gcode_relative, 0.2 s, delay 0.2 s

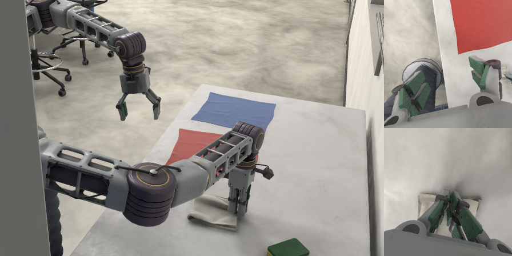R 670 -317 32, -1 0 -100, -78 -62 1, 7. L 521 52 190, 12 -8 -99, 81 -56 15, 95. Camera -47 -1269 889, 44 77 -46, 88 -47 5

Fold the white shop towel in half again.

T1 G91 G1 X-0.6 Y0.1 Z-0.2 A-0.4 B0.2 C-0.1 S7.3
T2 G91 G1 X0.0 Y-0.1 Z0.0
